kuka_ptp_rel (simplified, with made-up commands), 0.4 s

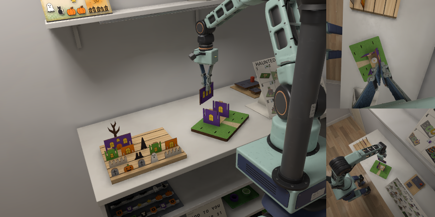R joints 23 27 28 95 -14 61 -105, 534 -13 199, 1 0 -100, 91 41 1, 3. Torso joints 388. Base. Camera -417 605 650, 83 -33 -44, -41 -91 -10

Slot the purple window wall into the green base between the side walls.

PTP_REL {A1 1.48, A2 1.39, A3 -0.23, A4 1.14, A5 -0.66, A6 -1.96, A7 -3.58}
GRIP(0.0)
